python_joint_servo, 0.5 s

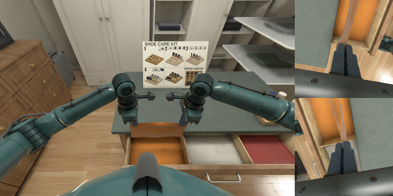R joints 62 43 -74 108 72 -87 -29, 422 -150 961, 0 10 -99, 100 1 0, 2. L joints 52 23 -62 102 60 -101 -23, 422 53 962, 0 -10 -99, -100 -1 1, 2. Torso joints 495. Base. Head 0 45. Camera 110 0 1425, 71 0 -71, 0 -100 0
right.servo_j([1.076, 0.751, -1.286, 1.886, 1.264, -1.526, -0.508])
right.gripper.move(0.002)
left.servo_j([0.905, 0.396, -1.075, 1.773, 1.042, -1.758, -0.408])
left.gripper.move(0.002)
torso.move(0.495)
base.move(0.000, 0.000, 0.000)
head.move(0.000, 0.786)

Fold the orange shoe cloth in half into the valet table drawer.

right.servo_j([0.992, 0.716, -1.354, 1.764, 1.171, -1.393, -0.570])
right.gripper.move(0.000)
left.servo_j([0.828, 0.388, -1.135, 1.657, 0.952, -1.613, -0.484])
left.gripper.move(0.000)
torso.move(0.496)
head.move(0.001, 0.786)
